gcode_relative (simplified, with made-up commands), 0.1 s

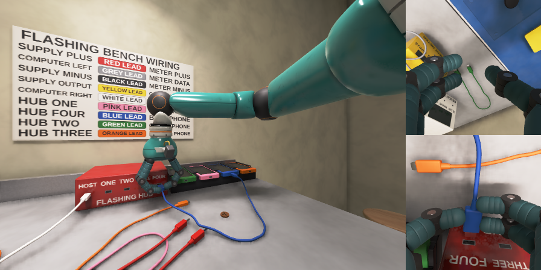R 503 -243 35, 1 0 -100, 17 99 0, 10, tips 0 -16 129, 12 11 130, -12 12 131. L 336 436 234, 19 9 -98, -44 90 0, 24, tips 0 21 146, 12 -20 147, -12 -20 147. Base. Head -45 0. Camera 163 -64 188, 71 -71 0, -71 -71 0

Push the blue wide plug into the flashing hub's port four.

T1 G91 G1 X0.0 Y0.0 Z0.0 A0.0 B0.0 C0.0 S0.0
T2 G91 G1 X0.0 Y0.0 Z0.0 A0.0 B0.0 C0.0 S23.6
